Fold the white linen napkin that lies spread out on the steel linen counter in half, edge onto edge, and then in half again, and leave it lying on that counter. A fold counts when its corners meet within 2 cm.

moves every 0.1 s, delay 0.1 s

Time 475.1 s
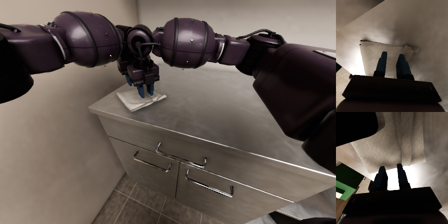C538 R479555347494599510583500556026e569519341 L460556375493599510583500556026e432511290

R500500500 L500500500
R500503500499500499490 L500503500499500498490
R499508500497500496500 L499508500498500496500
R498513499496500494500 L498513499497500495500
R498517499496500494500 L498517499496500494500
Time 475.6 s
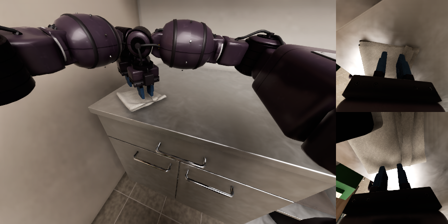C538 R479556347496600508583499556026e567519341 L460558375496600508583499556026e432513290

R499518499497501495500e492504501 L499518499497500495500
R500516499 L500516500
R500512500 L500513500
R500509500 L500509500
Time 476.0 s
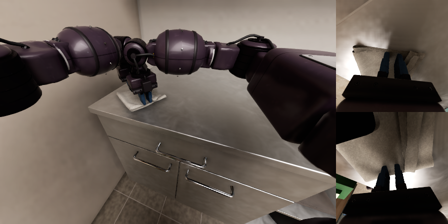C538 R479563347503600503583496556016e564521341 L460565375503600504583495556016e432517290

R502506501500500500514 L502506501500500500515
R505506504 L504507503
R507505506499500499529 L507507505500501500529
R508505507 L508507506
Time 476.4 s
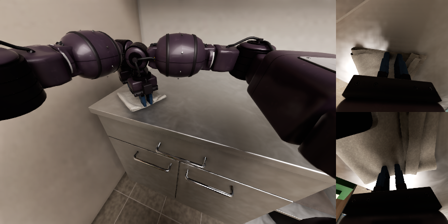C538 R479565348502600504583496556016e565523342 L460566376502600505583495556016e433519292

R508505506500500499539 L508507507501500501540
R507506506 L506507506501499501531
R506506506500500499525 L505507506501500501531
R507506506 L505507507502500500500
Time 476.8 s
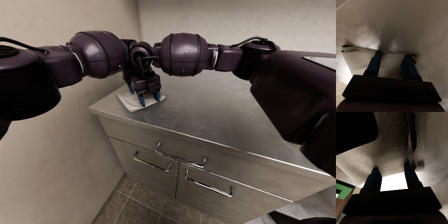C538 R482565350502600503583497556059e567523342 L463566378501600505583496556057e439520293

R507506506501499499515 L506507508502500500516
R508506507501500498500 L507507508
R507506506 L505508507502500500500
R504506504
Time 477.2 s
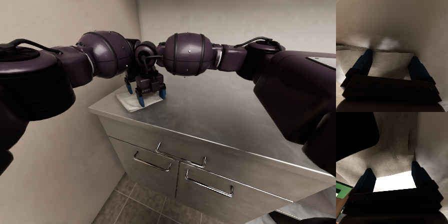C538 R484565352501600502583498556088e570523341 L466566380499600505583498556088e446520293

R502503503502500498500 L502504504503500499500
R501497502 L501498504504500499500
R500488501503500499500 L499489503504500499500
R497477498504500500500 L497479500504500500500
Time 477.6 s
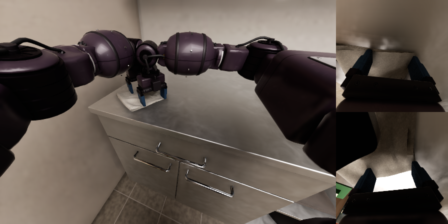C538 R486564352501600503583497556088e571522341 L467565380498600507583498556088e446519293

R495472496504500501500 L495472497504500500500
R494478495 L495477495503500500500
R496489498 L496489497
R498497500500500500500
